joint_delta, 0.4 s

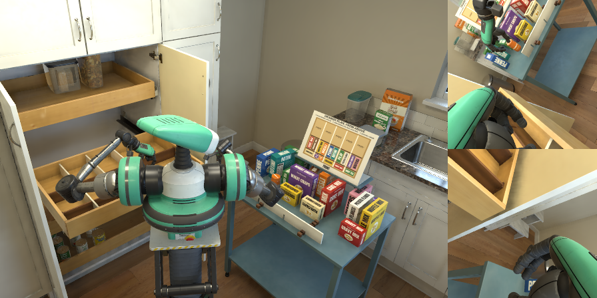R joints 27 43 -26 124 23 -92 17, 468 -231 1065, 9 -33 -94, 97 26 0, 24, tips 15 27 124, 24 67 126, 7 66 125, -10 40 66, -21 39 59. L joints 37 62 -25 126 89 -77 -35, 389 173 1135, 21 4 -98, -18 98 1, 13, tips 15 -27 124, 15 -66 125, 7 -43 74, -10 -40 66, -21 -39 60. Torso joints 379. Base. Camera -1197 19 2153, 85 -12 -50, -12 -99 4

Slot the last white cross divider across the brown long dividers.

R501500500497501501498501t500500500i499500500r500500500l500500500 L504496497497498498501499t500500500i500500500m500500500l500500500 B515501456
